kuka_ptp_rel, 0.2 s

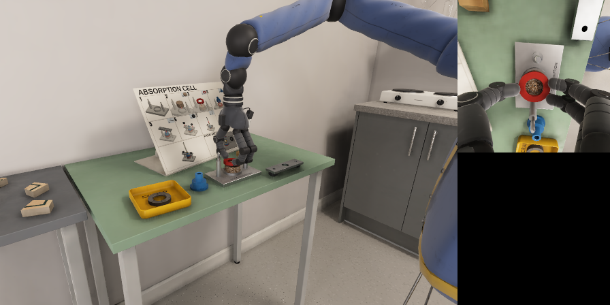R joints 115 17 -113 109 -68 18 10, 691 26 51, 0 0 -100, -98 18 0, 46, tips 0 -35 160, 15 34 162, -15 33 159. Torso joints 546. Base. Camera 169 646 359, 62 -71 -33, -75 -66 1

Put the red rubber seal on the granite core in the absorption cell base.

PTP_REL {A1 -0.21, A2 0.01, A3 -0.10, A4 -0.05, A5 0.08, A6 -0.23, A7 -0.07}
GRIP(31.7)
